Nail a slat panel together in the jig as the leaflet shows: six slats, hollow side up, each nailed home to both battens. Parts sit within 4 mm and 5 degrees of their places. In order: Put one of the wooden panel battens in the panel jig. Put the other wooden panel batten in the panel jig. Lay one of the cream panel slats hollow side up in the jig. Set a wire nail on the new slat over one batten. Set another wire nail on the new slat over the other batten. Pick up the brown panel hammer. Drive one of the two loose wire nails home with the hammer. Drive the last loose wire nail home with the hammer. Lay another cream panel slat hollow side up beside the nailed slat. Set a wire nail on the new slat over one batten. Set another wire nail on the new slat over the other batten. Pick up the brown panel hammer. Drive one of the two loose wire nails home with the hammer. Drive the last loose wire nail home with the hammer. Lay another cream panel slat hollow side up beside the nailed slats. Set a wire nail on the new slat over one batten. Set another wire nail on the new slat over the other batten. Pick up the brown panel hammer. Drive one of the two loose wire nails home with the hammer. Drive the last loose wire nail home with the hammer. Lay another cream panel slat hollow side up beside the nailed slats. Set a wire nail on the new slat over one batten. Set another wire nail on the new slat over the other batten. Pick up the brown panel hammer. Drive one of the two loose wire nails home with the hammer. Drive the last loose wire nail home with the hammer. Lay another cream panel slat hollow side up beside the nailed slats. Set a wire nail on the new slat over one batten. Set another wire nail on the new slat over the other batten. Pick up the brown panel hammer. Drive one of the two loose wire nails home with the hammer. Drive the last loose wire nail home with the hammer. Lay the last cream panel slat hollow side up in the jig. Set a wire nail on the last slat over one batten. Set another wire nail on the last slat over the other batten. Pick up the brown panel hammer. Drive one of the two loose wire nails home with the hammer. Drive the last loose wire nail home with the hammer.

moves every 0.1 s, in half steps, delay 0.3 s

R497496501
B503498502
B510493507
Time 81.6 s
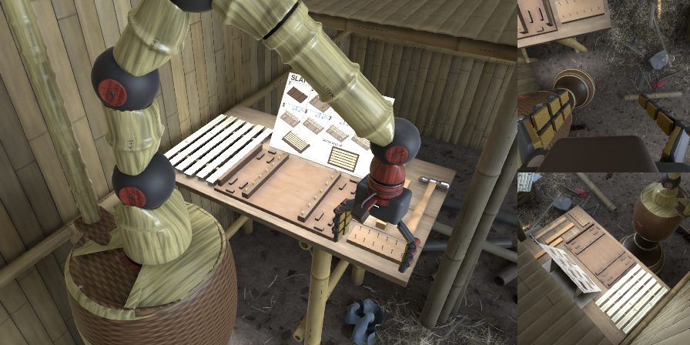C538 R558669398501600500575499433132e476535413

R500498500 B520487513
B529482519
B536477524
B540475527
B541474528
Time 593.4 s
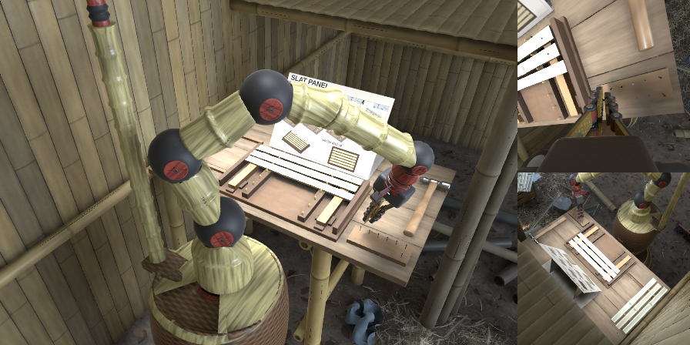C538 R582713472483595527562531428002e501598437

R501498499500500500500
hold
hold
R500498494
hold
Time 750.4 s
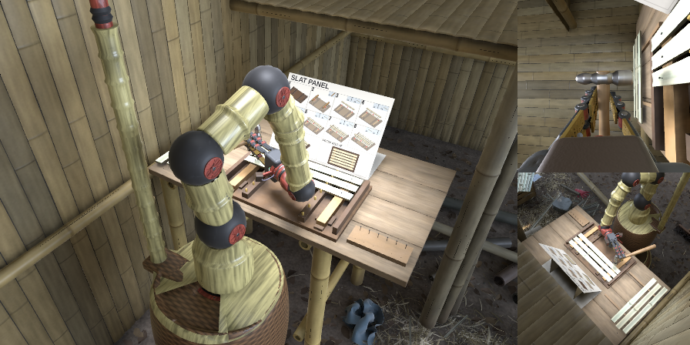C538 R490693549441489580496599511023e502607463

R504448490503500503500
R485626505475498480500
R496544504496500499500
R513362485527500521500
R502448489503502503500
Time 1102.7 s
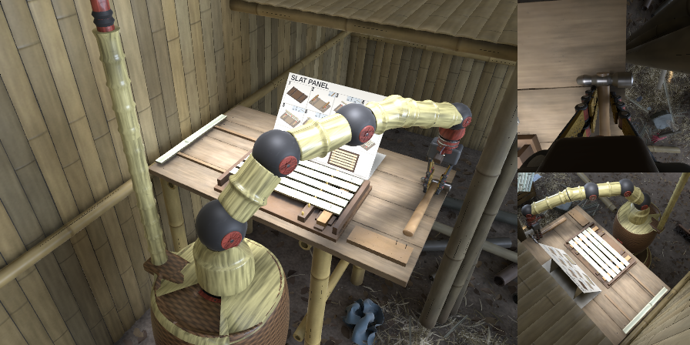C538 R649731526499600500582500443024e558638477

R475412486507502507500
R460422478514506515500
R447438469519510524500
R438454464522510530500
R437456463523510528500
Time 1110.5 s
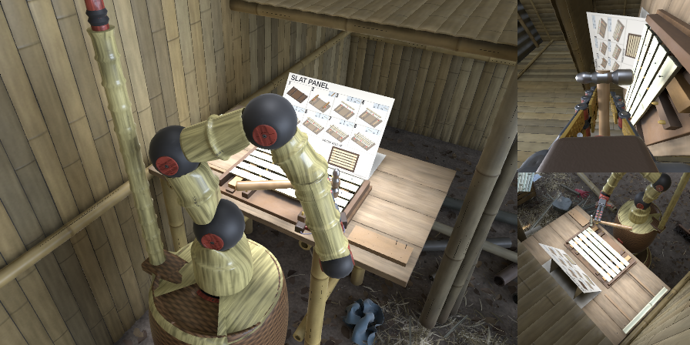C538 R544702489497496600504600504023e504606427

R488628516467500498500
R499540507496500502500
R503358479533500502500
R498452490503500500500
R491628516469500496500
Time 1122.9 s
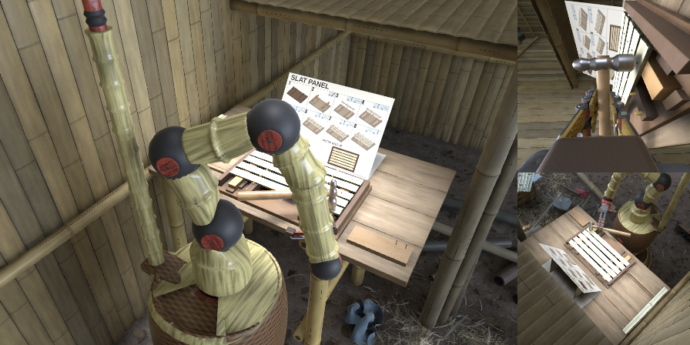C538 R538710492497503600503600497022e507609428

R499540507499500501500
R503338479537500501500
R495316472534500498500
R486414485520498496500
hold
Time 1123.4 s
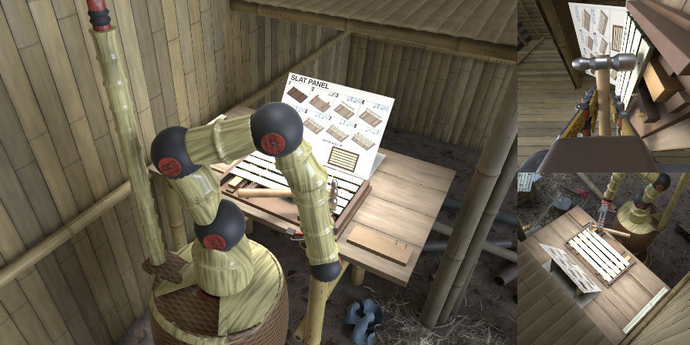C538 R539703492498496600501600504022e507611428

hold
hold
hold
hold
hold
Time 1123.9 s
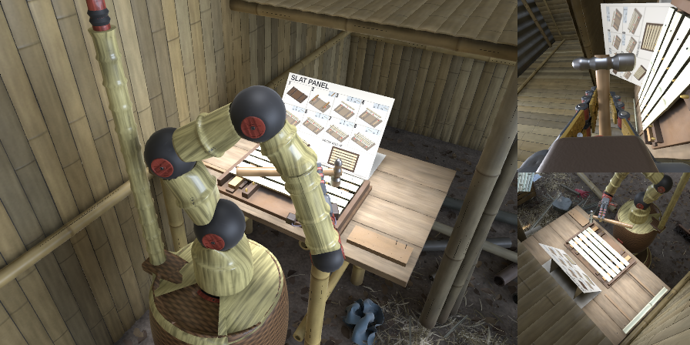C538 R539686490497484599502599516022e498602429

hold
hold
R513498503496496496500
R530500508488492495500
R553502512481486491500
R567504514474484487500
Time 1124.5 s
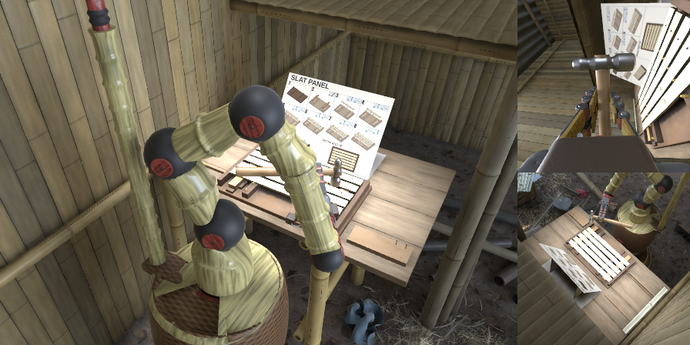C538 R538686489497484599502599516022e498602429

R575504515471482488500
R576504517469482486500
R576506516469482486500
R576506516469482486500
R576504516472484486500
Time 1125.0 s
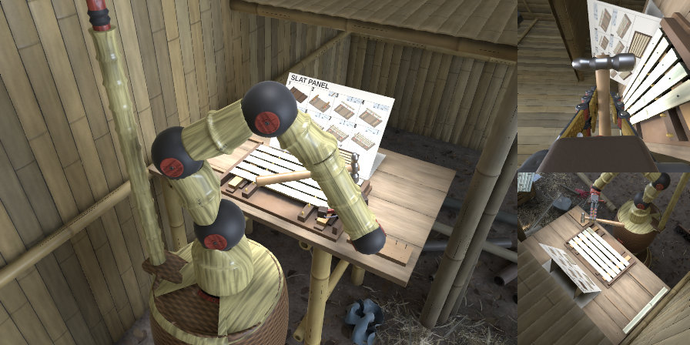C538 R555688493481506598509599496022e504601430

R576504516472484486500
R576504516471482485500
R576504516471482485500
R576504516471482485500
R576504516472482486500
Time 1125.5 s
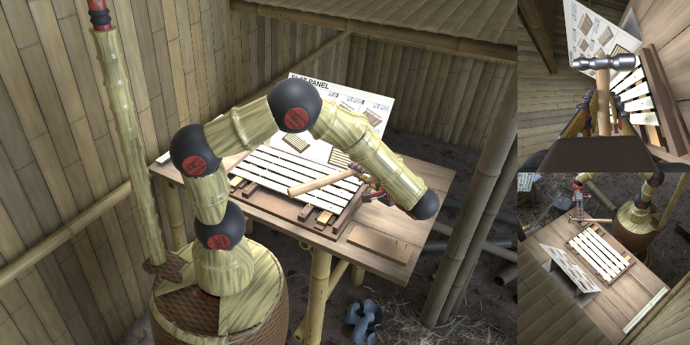C538 R576691498467535588523593472022e516601434

R576504517472482486500
R576506516471482485500
R575508518471482485500
R572510518472482486500
R569514518474484485500
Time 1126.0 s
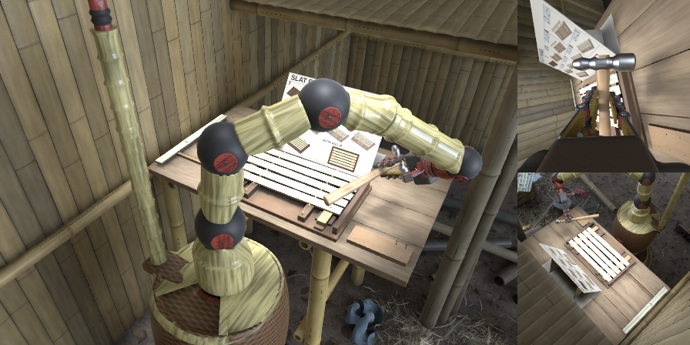C538 R597694503457561567540579454022e531605441

R568518520473484482500
R561520522476486476500e538540544
R555524522477488472500e524534542
R551528521478490470500
R554528521480488469500
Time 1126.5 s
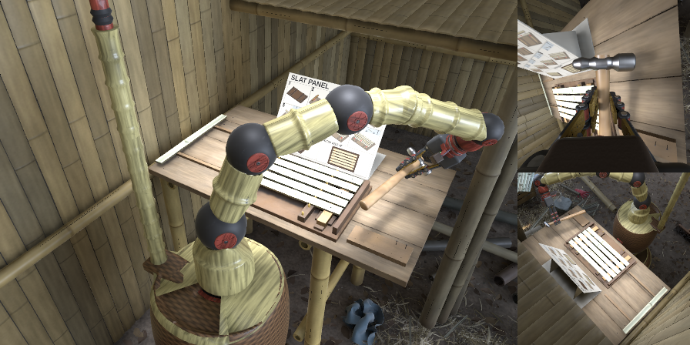C538 R617699508458581541558558443022e546614452

R552534522480488469500
R553536525477488469500
R551536524477490469500
R550536522478490470500
R544544520481490473500
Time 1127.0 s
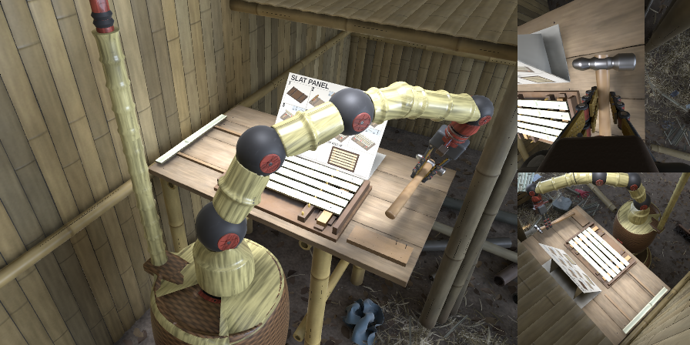C538 R632708514478596519576529441022e550621462

R536552516486490477500
R519560509492494485500
R504560501
R497546497
R496526496
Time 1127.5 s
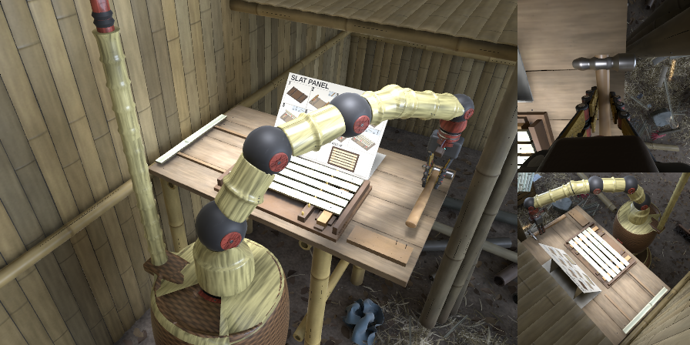C538 R644722520499600500584501446022e552629473

R497508497
hold
hold
R496500499500500500520
hold
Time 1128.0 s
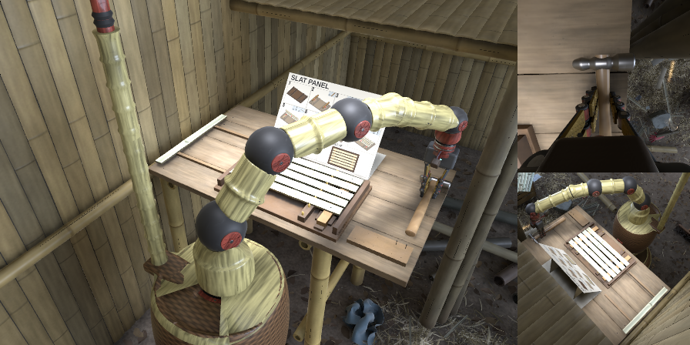C538 R644731520500600500584500446022e554633474

hold
hold
hold
hold
R499500499
hold
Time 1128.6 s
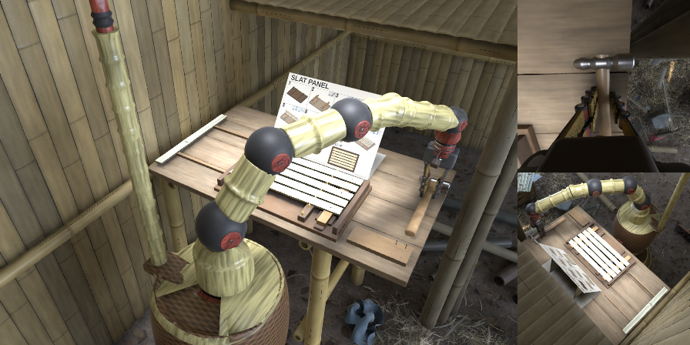C538 R644731521500600500584500446024e554633474

hold
hold
R496484499
R499468501
R505446512500502500500
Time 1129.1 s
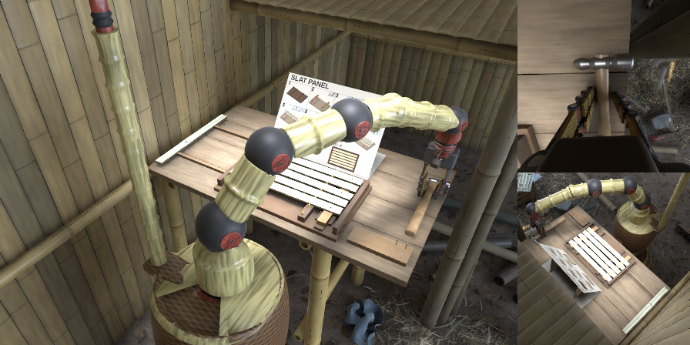C538 R644731520500600500584500446041e554633474

R511438521500504500500
R514450526
R513468522500502500500
R505486512500502500500
hold
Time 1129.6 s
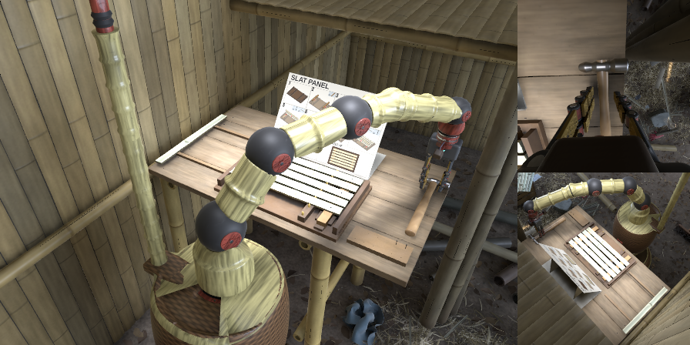C538 R646722523500600500583500445042e554632475

hold
hold
hold
hold
hold
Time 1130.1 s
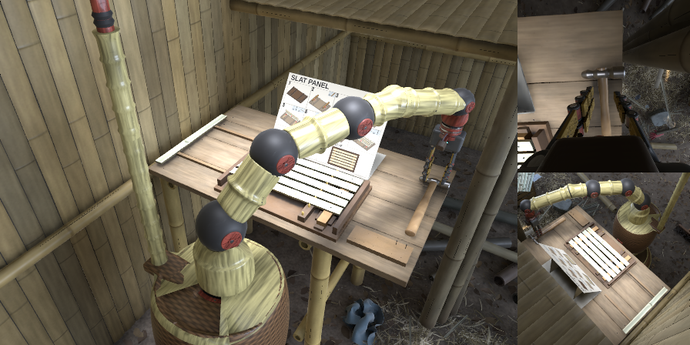C538 R648719526500600500583500444042e556633477

hold
hold
hold
R496494499
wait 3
R501512501500498500500
R506526505500496500500
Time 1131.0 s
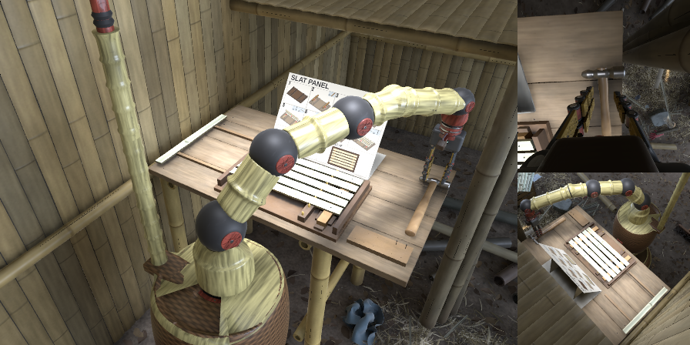C538 R648718526500600500583500444042e556633477

R504538504
R501540501
R497536497
R496530499
R497514500
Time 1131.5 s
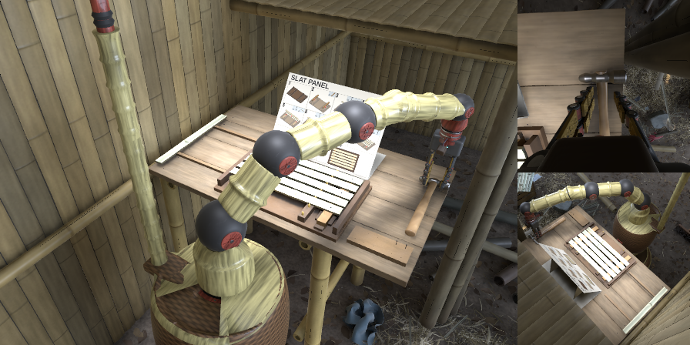C538 R649723527499600500584500445042e557637478

hold
hold
R496496499501500499460
R496496499500500500460
R497496497500500500460
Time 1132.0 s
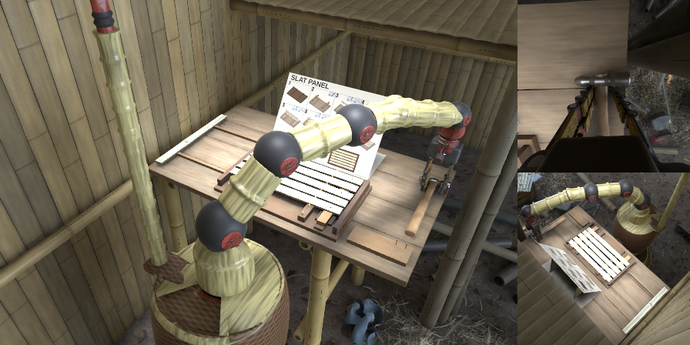C538 R649730527500600500584500445042e558639478

hold
R497496500500500500464
Re503520505
hold
hold
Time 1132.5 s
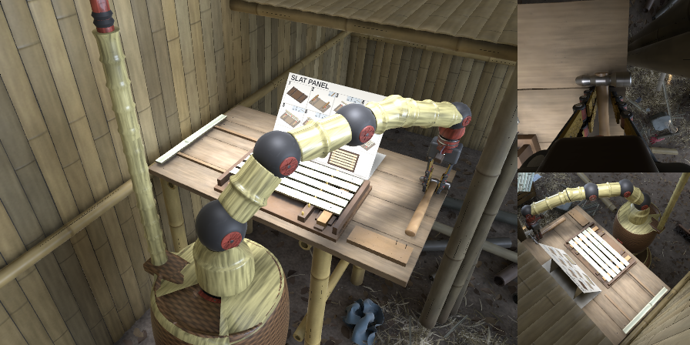C538 R649730527499600500584500445025e558639478

hold
hold
R497474497
R496452496
R488422492504502501500
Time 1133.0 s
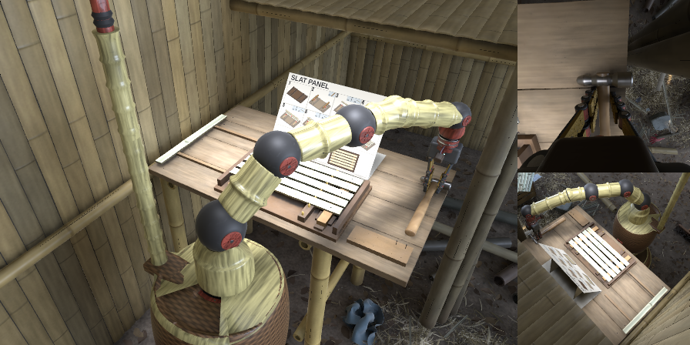C538 R649730527499600500584500445024e558640478

R474410487507502507500
R459418477512506516500
R446438468519510524500
R440454463523510528500
R435454462523510528500
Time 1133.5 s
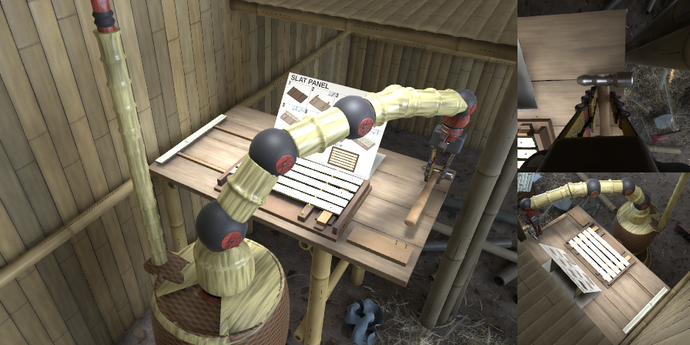C538 R647718525498600503583503445024e555632475

R434452463522510530500
R433454465522512530500
R431456466522512530500
R430458470523510528500
R425460476523508528500
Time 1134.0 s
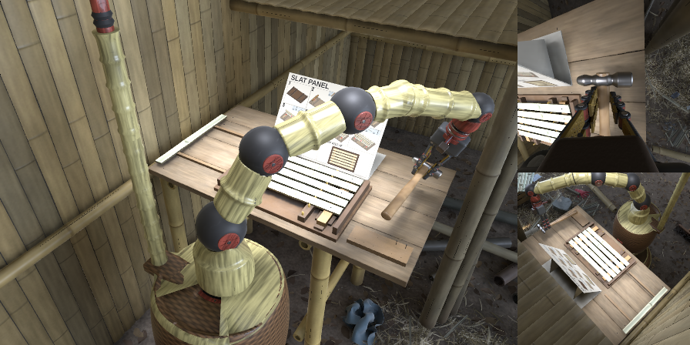C538 R630705516474593524572536441024e551620463

R418464481523508528500
R406466492523506528500
R395468501524502527500
R387472510524502524500
R388478516524502524500
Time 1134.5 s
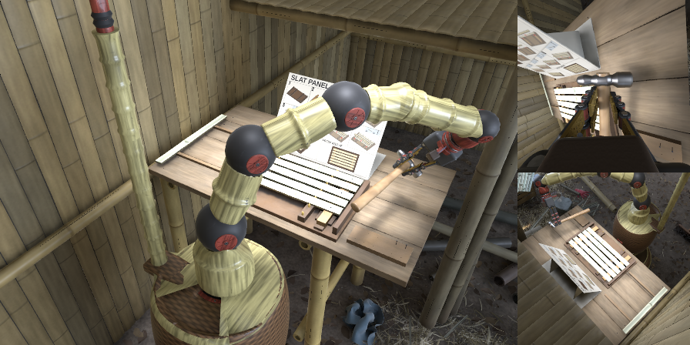C538 R611696509456577546555564445024e545612453

R388480518523500523500
R391480518523500523500
R389478520524500524500
R388478518524500524500
R388480518524502524500
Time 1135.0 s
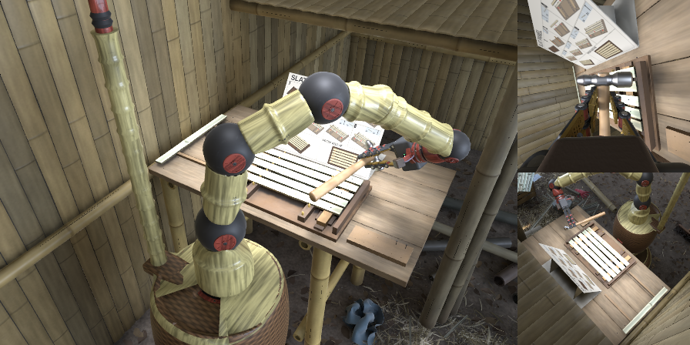C538 R582691513443556561539583460024e532604448

R389480517523502523500
R391480518523500523500
R389480520523500523500
R388482518523500523500
R388484516522500520500
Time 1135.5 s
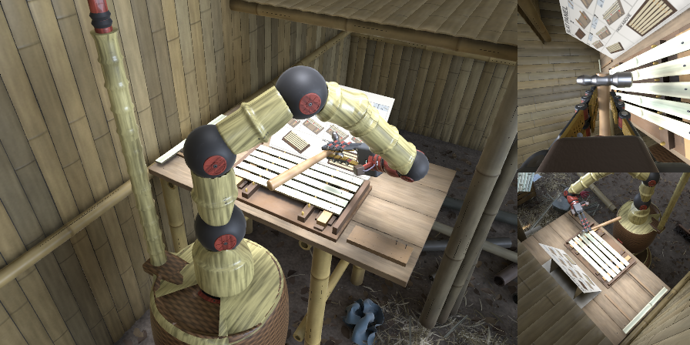C538 R553687518437530571520596478024e520600446

R389484514519500517500
R389484514516500515500
R387486513515498513500
R387486513515498510500
R390488513515498510500
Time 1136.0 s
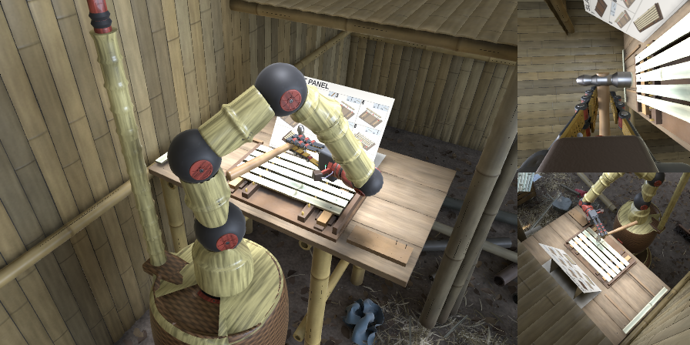C538 R525683523435505575503600497024e510599447

R390488513515498510500
R392488511513498512500
R396488509512498511500
R418490505510498509500
R445492502509500505500
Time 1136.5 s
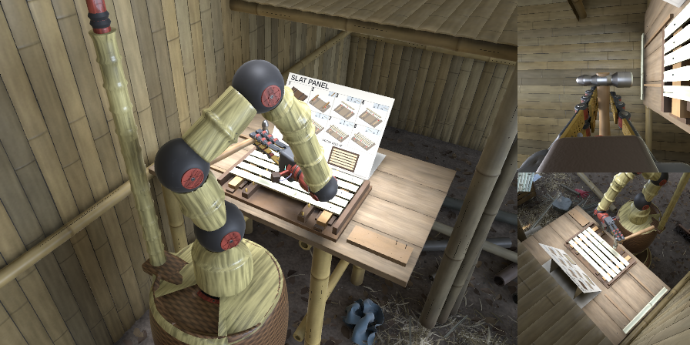C538 R495681528434489575494599510024e499597448

R474494499
R491496498501498501500
hold
hold
hold
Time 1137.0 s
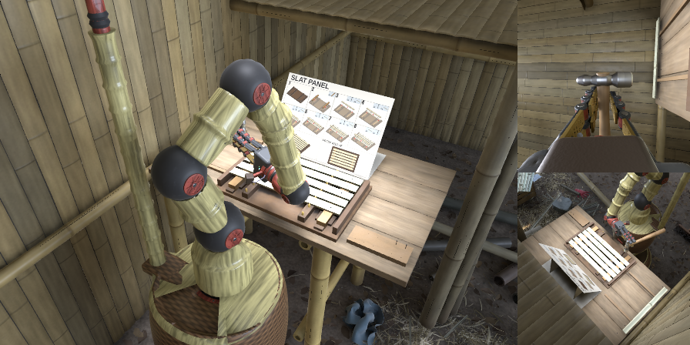C538 R480680529435481574489598516024e492598450

hold
hold
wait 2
R503496497501500501500
R504496496
hold
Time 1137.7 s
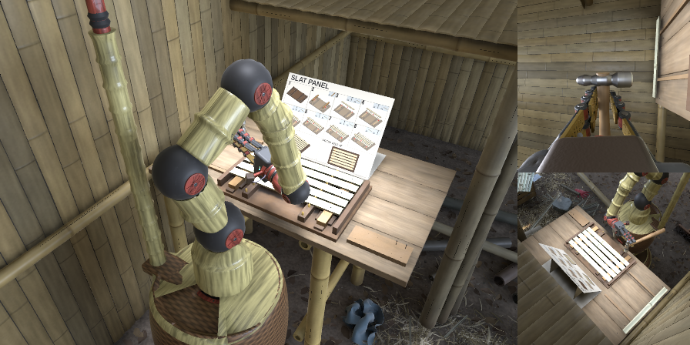C538 R480680529434481573489598516024e493598450

hold
hold
R490628518478502480500
R482720529461502466500
R496564507490502494500
R514360481521502521500
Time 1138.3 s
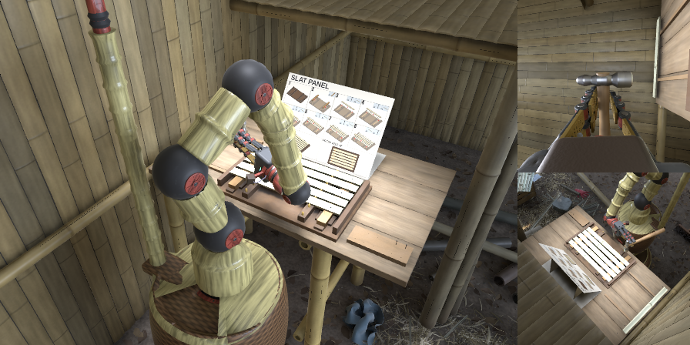C538 R480680529435480573489598517024e493598450

R500448484503500503500
R483628507477498477500
R499542507497500500500
R518362486523500523500
R502450486504500501500
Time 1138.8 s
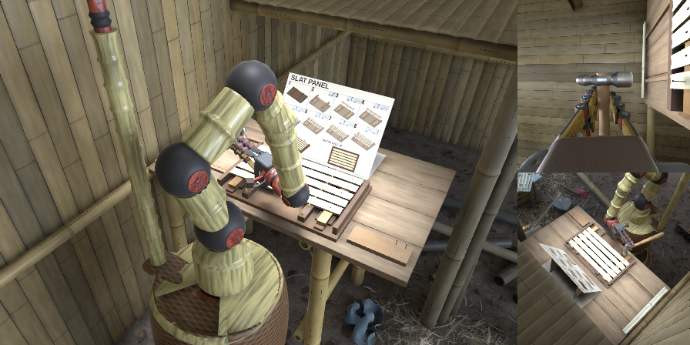C538 R479691531434492575497600508024e496600453

R480628504479498479500
R496542507497500500500
R519340485527500527500
R515314468527500524500
R500414476516498512500
